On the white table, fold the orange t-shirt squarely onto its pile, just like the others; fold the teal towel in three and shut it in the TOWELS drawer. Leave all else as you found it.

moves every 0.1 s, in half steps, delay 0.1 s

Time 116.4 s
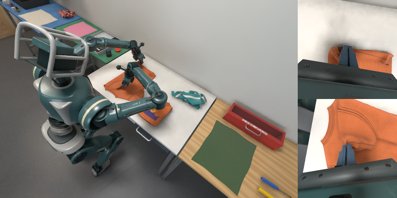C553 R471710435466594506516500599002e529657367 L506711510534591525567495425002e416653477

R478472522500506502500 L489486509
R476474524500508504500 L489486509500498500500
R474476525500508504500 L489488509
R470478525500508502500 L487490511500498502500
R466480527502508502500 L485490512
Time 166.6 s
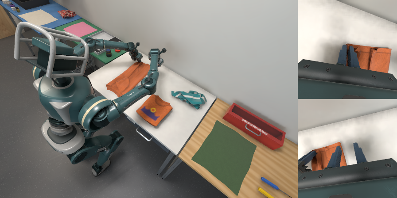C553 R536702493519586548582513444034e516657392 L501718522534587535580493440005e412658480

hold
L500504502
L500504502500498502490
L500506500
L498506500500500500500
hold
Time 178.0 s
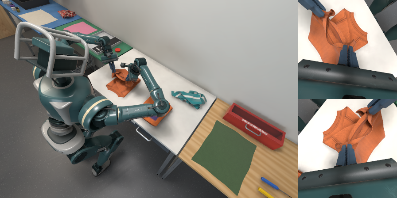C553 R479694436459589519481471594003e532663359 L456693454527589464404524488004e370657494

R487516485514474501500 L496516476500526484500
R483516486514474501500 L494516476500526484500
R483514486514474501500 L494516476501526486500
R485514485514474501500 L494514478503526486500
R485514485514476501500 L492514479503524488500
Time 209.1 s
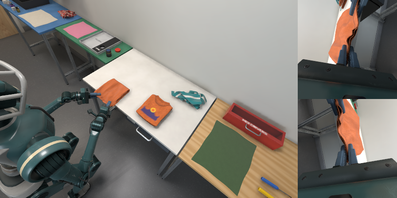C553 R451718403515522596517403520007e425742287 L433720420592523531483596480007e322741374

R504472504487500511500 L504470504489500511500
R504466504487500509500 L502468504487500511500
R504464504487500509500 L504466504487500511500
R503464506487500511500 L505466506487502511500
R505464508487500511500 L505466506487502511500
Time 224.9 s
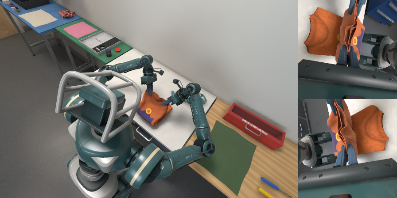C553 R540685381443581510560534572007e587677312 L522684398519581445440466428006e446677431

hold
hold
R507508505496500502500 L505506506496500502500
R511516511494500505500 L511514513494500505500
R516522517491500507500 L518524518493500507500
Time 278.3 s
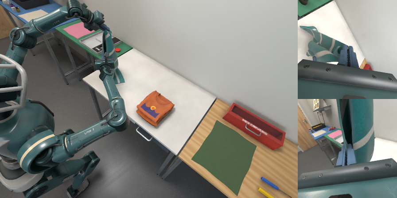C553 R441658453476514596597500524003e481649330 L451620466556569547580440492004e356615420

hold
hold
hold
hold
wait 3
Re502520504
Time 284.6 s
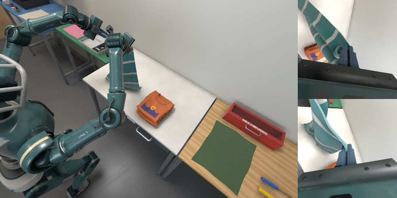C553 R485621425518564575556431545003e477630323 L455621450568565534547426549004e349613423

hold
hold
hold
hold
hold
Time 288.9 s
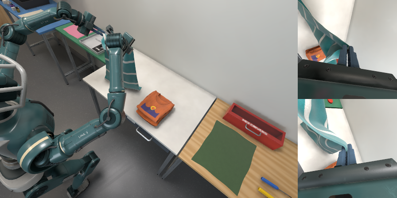C553 R485621425518564575556431545003e477630323 L445621458568565533545427551005e340615428

hold
hold
hold
hold
hold
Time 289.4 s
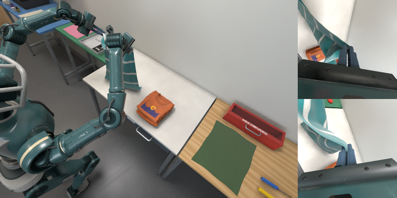C553 R485621425518564575556431545003e477630323 L445621458568565533545427551005e340615428

hold
hold
hold
hold
hold
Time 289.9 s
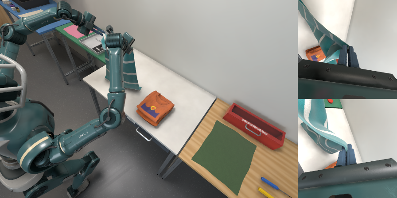C553 R485621425518564575556431545003e477630323 L445621458568565533545427551005e340615428

hold
hold
R500496500 L496496504502498502490
R500490498498500498500 L493492507504496504500
R500486496498502498500 L487488507505494508500
R499484494498502496500 L485486508505494510500
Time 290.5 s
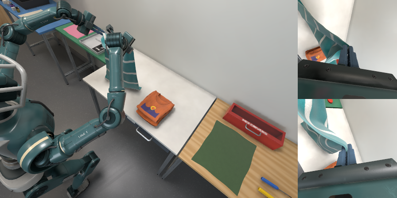C553 R485620425519564574556431546003e477630323 L444620459567566535546427551004e340615427

R499484492496502496500 L485486508507494509500
R497484492 L482488506507494507500
R497484492498500496500 L482488504507494507500
R497484490498500496500 L482488504505494508500
R495486490498502498500 L482488502505496508500
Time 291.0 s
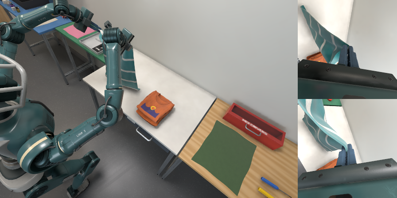C553 R485615423521566572555431546003e475626324 L440616461559569542549428549004e341612424

R493488491498502498500 L482490500507496507500
R493490489498500496500 L484492498507496507500
R493490489498500496500 L485494495505496508500
R493492489 L487496493503496506500e495488486
R491494489498500498500 L487496493503496506500
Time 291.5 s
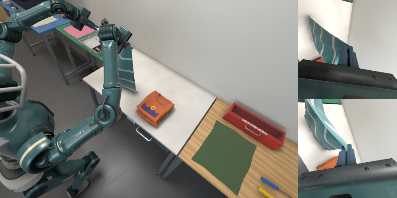C553 R484612420524566571554430547003e474624323 L435614460553570548552429547004e340609422

R490496483498500498500 L485498489505498506500
R486496479498502498500 L480498484505498506500
R482494476496502498500 L476498480503498506500
R477496472 L473498474501498506500
R475496468496500500500 L471500471501498506500
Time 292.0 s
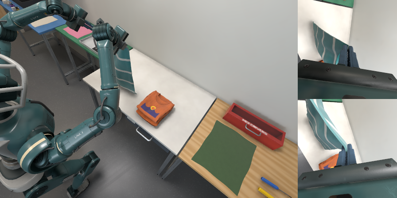C553 R480611415526568569554431548003e474623320 L430613457548571552554430546004e337606419

R473496466496500500500 L471498469501498506500
R470496465496500498500 L469498467501498506500
R468498463 L466498465501498506500
R470498461496500500500 L466500463501498506500
R470498463 L468498463501498506500
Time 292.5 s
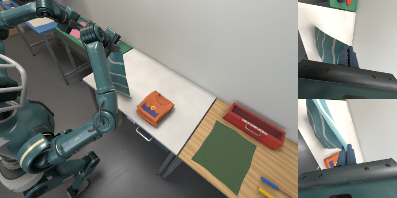C553 R472610406527569567554432549003e475621315 L422613448543572553557432546004e330603417

R470498465496500500500e498488478 L469500467
R473498466496500500500 L471500469500498504500
R473498468496498500500 L473500470
R477498472496500500500 L477500472498500504500
R482500478 L480500478498500504500
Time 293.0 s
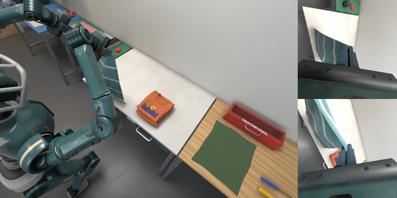C553 R465609396527571565554433551003e475619309 L414613439540573555558433547004e323602415

R484500481 L484500481
R487502485 L487502485500500502500
R489506487498500498500 L489506487
R489510487 L489510487500500502500
R489514487 L489514487
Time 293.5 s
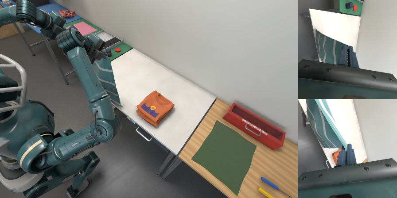C553 R460610391528572564554434552003e475619307 L409613433539574555559434547004e320601414

R491518487 L491518487e493508509
R491522489 L491522489500500502500e493510515
R491524491 L491526491e493508511
R493526491 L491526491e491506507
R493528491498500498500 L493528491
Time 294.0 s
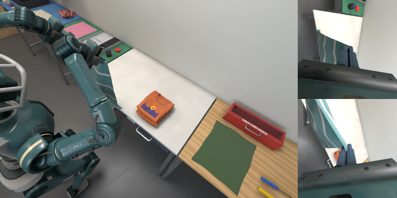C553 R458615388528572563554434552003e477621304 L407619430538574555560435547004e317603416

R493528493 L493530493
R496530496 L495532494
R498532496 L496530496
R500528498 L498526498
R498520498 L500520498
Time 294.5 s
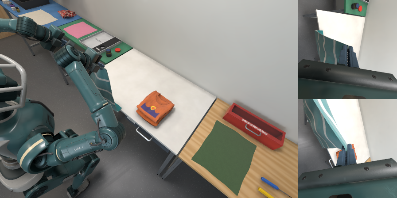C553 R456623386528572563553434552003e480624301 L405627428538574555560435547004e315605418

L500512498
R500502500
hold
hold
hold
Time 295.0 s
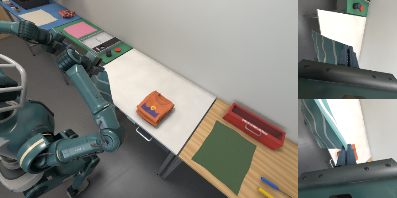C553 R456626386528573563553434552003e480626301 L405629428538574555560435547004e314605419

hold
hold
hold
hold
hold
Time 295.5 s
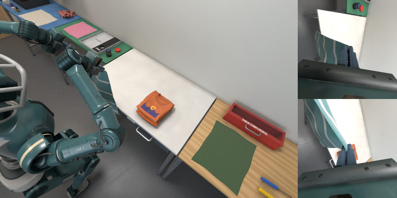C553 R456626386528573563553434552003e480626301 L405629428538574555560435547004e314605419

hold
hold
hold
hold
hold
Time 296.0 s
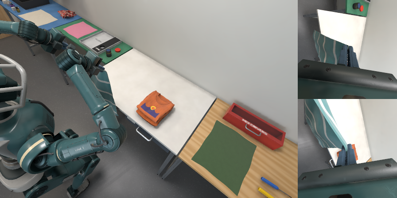C553 R456626386528572563553434552003e480626301 L405629428538574555560435547004e314605419

hold
hold
hold
hold
hold
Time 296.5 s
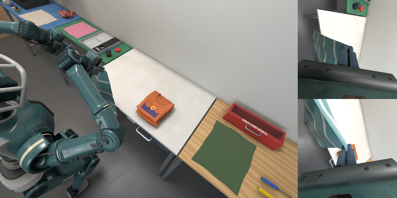C553 R456626386528572563553434552003e480626301 L405629428538574555560435547004e315605419

hold
hold
hold
hold
hold
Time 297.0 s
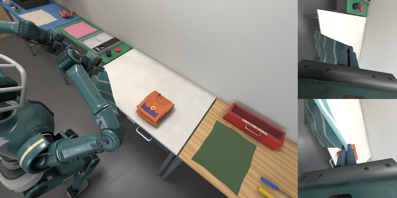C553 R456626386528573563553434552003e480626301 L405629428538574555560435547004e315605419

hold
hold
hold
hold
hold
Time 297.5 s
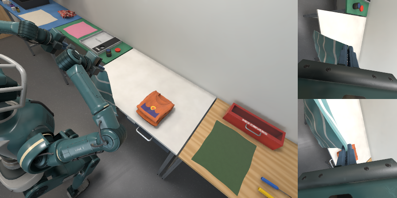C553 R456626386528572563553434552003e480626301 L405629428538574555560435547004e314605419

hold
hold
hold
hold
hold
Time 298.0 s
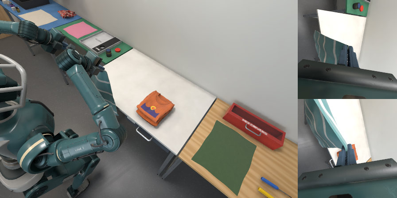C553 R456626386528572563553434552003e480626301 L405629428538574555560435547004e314605419

hold
L500500502
R507500509 L507500509502500500500
R516500519 L516500519
R525502530502500498500 L523500530502500500500
R530502535504500498500 L528500536504500500500
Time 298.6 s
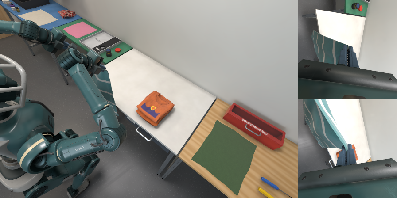C553 R458626388528573563554434553003e480626302 L407629430538574556559434546004e316605419

R532502537504500498500 L530502537504500498500
R532502537 L532502537
R532504537502500496500 L532502537504502498500
R532506537504500496500 L530500535
R530504535 L528500536504500498500e518502502
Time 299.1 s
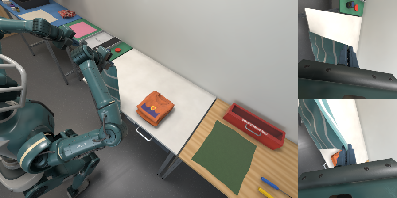C553 R466627398530570564552431551003e481628307 L415630440539572558559432544004e322607422

R530504535504500498500 L530502535504500498500e520502502
R529506533504500498500 L530502535504500498500e520506504
R530506535504498496500 L528502536504500498500
R529506533504500496500 L527502534504502498500
R529506533504500498500e499502512 L527502534504502498500
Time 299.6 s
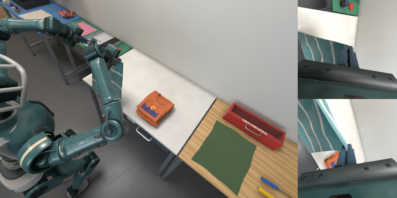C553 R474628408531568567551429549003e481630311 L423630450541569560557430543004e328609423

R527506534504500498500 L527502532504500498500
R527508532504500496500 L527504532504500498500
R527510532504500496500 L527506534504500496500
R527512534504500498500 L527508532506500495500
R527514534504500496500 L527510530
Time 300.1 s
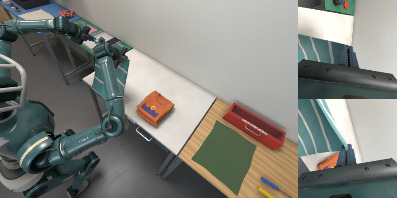C553 R482631417533565568549426546003e481632316 L430631460542567561555427541004e334611425

R527518532506500495500 L527514532506502497500
R527520532506500495500 L525518532506502495500
R525522532504500496500 L525520530506500495500
R525524532504502496500 L525524530504500496500
R527526530506502497500 L525526530504500496500
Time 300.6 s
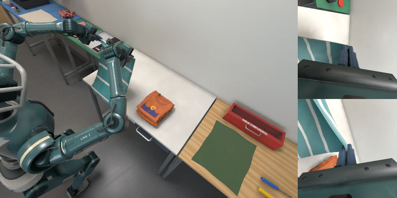C553 R489636426535561571547423544003e481635320 L438636468544563564553424537004e340615427

R525528530506500497500 L525528532506500495500
R525528530506500495500 L525528528506502495500
R523530530506500495500 L523528528506502495500e517512504
R523528528506500495500 L523528528
R525528526504500496500 L523526526506500497500
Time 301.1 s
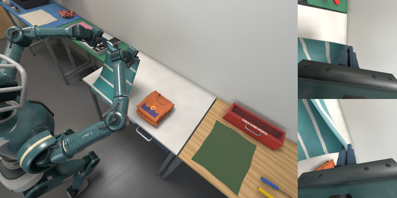C553 R496644434537557573545420540003e481640324 L444644476547559566551421534004e345619429

R523528526504502496500 L521528526506500495500
R521526526506502495500 L520524524
R520524524 L520524524504500498500
R520526522504500498500 L520524522506500497500
R520526522504500498500 L520524522506502495500
